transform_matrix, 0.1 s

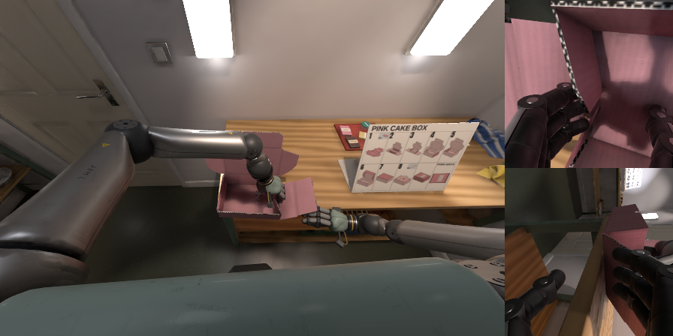R 346 -243 822, 24 94 -26, 6 25 97, 53, tips 0 -36 145, 23 34 146, 0 35 147, -23 35 147. L 434 -123 861, -3 -32 -95, 10 94 -32, 68, tips 0 76 144, 23 -5 143, 0 -9 146, -23 -5 144. Base. Head -4 54. Camera 126 -8 1502, 59 -4 -81, -7 -100 0
right matrix: -0.968 0.064 0.244 0.346 0.252 0.248 0.935 -0.243 -0.001 0.967 -0.256 0.822; gripper: 0.053; thumb: 0.000 -0.036 0.145; index: 0.023 0.034 0.146; middle: 0.000 0.035 0.147; ring: -0.023 0.035 0.147
left matrix: -0.995 0.099 -0.027 0.434 0.102 0.942 -0.319 -0.123 -0.006 -0.320 -0.947 0.861; gripper: 0.068; thumb: 0.000 0.076 0.144; index: 0.023 -0.005 0.143; middle: 0.000 -0.009 0.146; ring: -0.023 -0.005 0.144
base: 0.000 0.000 0.000
head: -0.068 0.941

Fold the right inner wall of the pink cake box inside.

right matrix: -0.968 0.064 0.244 0.346 0.252 0.248 0.935 -0.243 0.000 0.967 -0.257 0.821; ring: -0.023 0.034 0.147
left matrix: -0.995 0.098 -0.032 0.434 0.103 0.936 -0.338 -0.121 -0.003 -0.339 -0.941 0.856; gripper: 0.089; thumb: 0.000 0.079 0.143; index: 0.023 -0.030 0.145; middle: 0.000 -0.029 0.147; ring: -0.023 -0.034 0.146
